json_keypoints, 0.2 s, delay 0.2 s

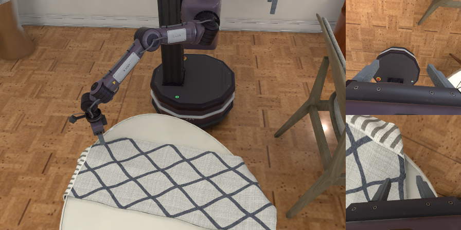R -375 -634 402, 4 -4 -100, -47 88 -6, 57. L 371 -49 756, 0 0 -100, 0 -100 0, 110. Camera 87 -1522 1489, -10 69 -71, 99 11 -3
{"right": {"points": [-379.8, -629.3, 521.8, -356.6, -668.5, 404.2, -393.1, -600.4, 399.8]}, "left": {"points": [371.1, -49.5, 875.9, 371.0, -114.2, 755.7, 371.0, 15.8, 756.0]}}

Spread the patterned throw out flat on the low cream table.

{"right": {"points": [-385.9, -631.8, 486.6, -362.3, -672.5, 369.6, -398.2, -604.0, 364.3]}, "left": {"points": [371.6, -49.0, 875.6, 371.5, -113.7, 755.5, 371.4, 16.3, 755.8]}}
